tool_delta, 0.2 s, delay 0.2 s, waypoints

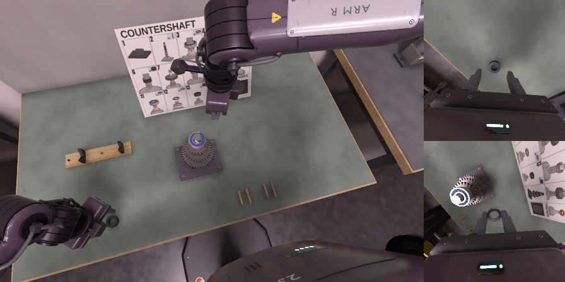R 34 494 275, 0 100 0, 9 0 100, 32. L -280 662 -5, 1 100 0, 47 0 88, 57. Base. Camera 1577, 4 94 35, 100 -5 0

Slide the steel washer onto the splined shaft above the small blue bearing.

R526449483500501499468 L500500500500500501500 B500500500
